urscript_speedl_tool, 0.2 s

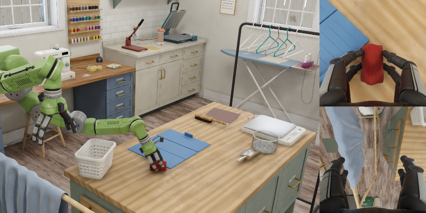R -358 609 1242, -1 100 0, 64 0 77, 126, tips 18 -74 147, 18 74 147, -18 74 147, -18 -74 147. L 43 990 1708, 50 87 -2, 4 -5 -100, 41, tips 18 29 146, 18 -28 146, -18 -30 146, -18 29 146. Camera 1924, 2 36 93, 100 -5 0

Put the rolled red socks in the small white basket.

speedl(in_tool([0.000, 0.000, 0.000, 0.00, 0.00, 0.00]), a=5) # right
rq_move(0) # right
set_thumb([0.000, 0.000, 0.000]) # right
set_index([0.000, 0.000, 0.000]) # right
set_middle([0.000, 0.000, 0.000]) # right
set_ring([0.000, 0.000, 0.000]) # right
speedl(in_tool([0.008, -0.002, -0.013, 0.00, 0.00, 0.00]), a=5) # left
rq_move(205) # left
set_thumb([0.000, -0.006, -0.002]) # left
set_index([0.000, 0.007, -0.003]) # left
set_middle([0.000, 0.005, 0.000]) # left
set_ring([0.000, -0.005, -0.003]) # left
